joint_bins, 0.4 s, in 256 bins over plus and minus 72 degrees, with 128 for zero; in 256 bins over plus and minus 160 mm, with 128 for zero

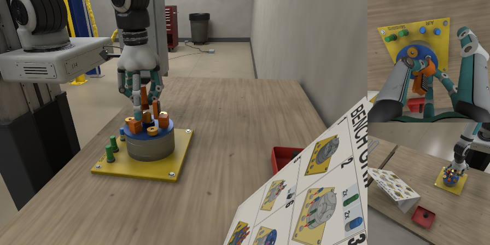R joints 19 8 139 3 33 -50, 389 -103 140, 1 2 -100, 88 48 2, 18, tips 0 -18 146, 89 -29 145, 9 14 146, -9 15 145, -91 -30 145. Torso joints 755. Base. Camera 626 -696 392, -19 87 -46, 98 20 -4

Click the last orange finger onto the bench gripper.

128 129 128 128 127 128 6 128 128 128 128 128 128 128 128 128 127 128 128 128 128 128 128 128 128 128
